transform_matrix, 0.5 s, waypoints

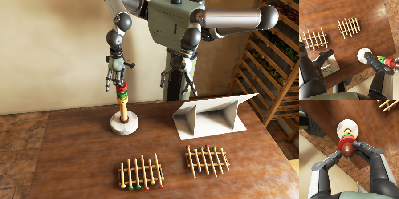R 587 10 339, 2 3 -100, 97 24 3, 32, tips 0 -27 144, 23 17 147, 0 23 146, -23 81 144. L 537 295 404, 50 0 -87, 33 -92 19, 81, tips 0 51 145, 23 -102 129, 0 -48 146, -23 -103 129. Base. Camera 1223 644 1036, -60 -42 -68, -59 81 2
right matrix: -0.238 0.971 0.020 0.587 0.971 0.238 0.030 0.010 0.025 0.027 -0.999 0.339; gripper: 0.032; thumb: 0.000 -0.027 0.144; index: 0.023 0.017 0.147; middle: 0.000 0.023 0.146; ring: -0.023 0.081 0.144
left matrix: 0.802 0.334 0.495 0.537 0.383 -0.924 0.003 0.295 0.459 0.188 -0.869 0.404; gripper: 0.081; thumb: 0.000 0.051 0.145; index: 0.023 -0.102 0.129; middle: 0.000 -0.048 0.146; ring: -0.023 -0.103 0.129
base: 0.000 0.000 0.000

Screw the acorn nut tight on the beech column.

right matrix: -0.963 0.270 -0.015 0.591 0.269 0.962 0.035 0.016 0.024 0.030 -0.999 0.339; gripper: 0.040; thumb: 0.000 -0.029 0.145; index: 0.023 0.028 0.146; middle: 0.000 0.028 0.146; ring: -0.023 0.099 0.132
left matrix: 0.802 0.334 0.496 0.537 0.383 -0.924 0.002 0.295 0.458 0.188 -0.869 0.404; thumb: 0.000 0.050 0.144; index: 0.023 -0.102 0.130; middle: 0.000 -0.049 0.146; ring: -0.023 -0.102 0.129
